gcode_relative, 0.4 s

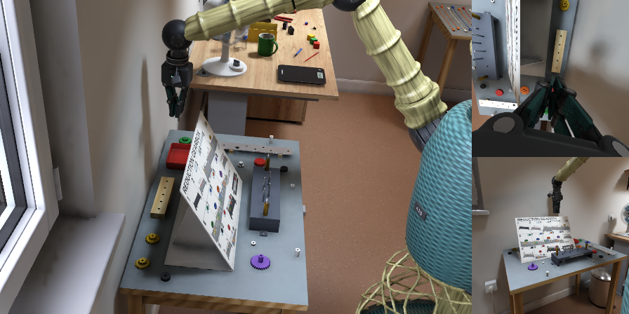R 835 -396 304, 0 0 -100, 90 -43 0, 5. Camera 1021 1069 1123, -21 -81 -55, -98 21 7

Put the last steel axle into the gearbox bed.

G91 G1 X-66.8 Y10.6 Z35.1 A-0.3 B-0.2 C-17.0 S0.0
